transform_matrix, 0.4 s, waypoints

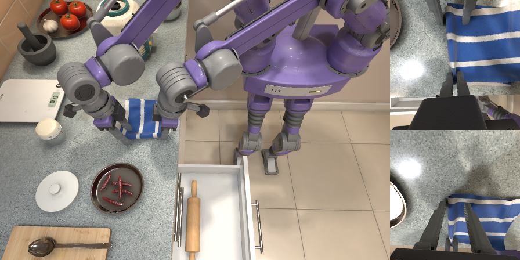R 322 -571 448, -4 18 -98, -100 -1 4, 35. L 319 -461 449, -4 -23 -97, -100 -7 5, 7. Camera 679 -350 1090, -51 -3 -86, -3 100 -2
right matrix: -0.001 -0.999 -0.036 0.322 -0.985 -0.005 0.175 -0.571 -0.175 0.036 -0.984 0.448; gripper: 0.035
left matrix: 0.085 -0.996 -0.035 0.319 -0.970 -0.075 -0.233 -0.461 0.229 0.054 -0.972 0.449; gripper: 0.007

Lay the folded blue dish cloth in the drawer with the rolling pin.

right matrix: 0.000 -1.000 -0.024 0.315 -0.984 -0.005 0.176 -0.572 -0.176 0.024 -0.984 0.443; gripper: 0.013
left matrix: 0.085 -0.996 -0.034 0.320 -0.971 -0.075 -0.228 -0.462 0.225 0.052 -0.973 0.444; gripper: 0.008
